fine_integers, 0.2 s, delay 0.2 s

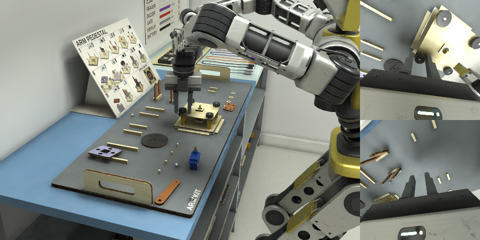R 553 -218 103, 0 0 -100, -23 -97 0, 25. L 473 63 80, 0 0 -100, -96 -28 0, 31. Base. Camera 97 1110 588, 31 -84 -44, -94 -35 1
55314,-21800,10292,31166,-3590,-18,2520,47251,6269,7955,-25171,18778,-15,3069,0,0,0

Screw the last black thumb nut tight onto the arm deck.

55326,-21816,10267,31166,-3591,-19,2520,47276,6255,7989,-23108,21267,-18,1507,-5,0,-2
